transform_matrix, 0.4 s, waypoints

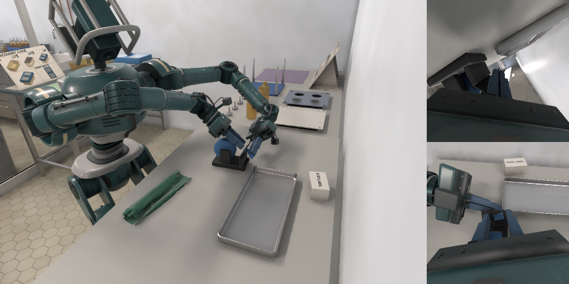R 461 211 976, 73 24 -64, 46 -87 20, 35. L 497 230 943, 20 -92 -33, 78 -6 63, 2. Base. Camera 933 -485 1440, -57 67 -48, 77 63 -5
right matrix: 0.509 0.458 0.729 0.461 0.441 -0.866 0.235 0.211 0.739 0.202 -0.643 0.976; gripper: 0.035
left matrix: 0.598 0.776 0.199 0.497 0.382 -0.057 -0.922 0.230 -0.705 0.628 -0.331 0.943; gripper: 0.002
base: 0.000 0.000 0.000

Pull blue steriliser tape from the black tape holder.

right matrix: 0.496 0.473 0.728 0.467 0.461 -0.854 0.241 0.214 0.736 0.216 -0.642 0.975
left matrix: 0.659 0.709 0.251 0.499 0.392 -0.038 -0.919 0.231 -0.642 0.704 -0.303 0.941; gripper: 0.004
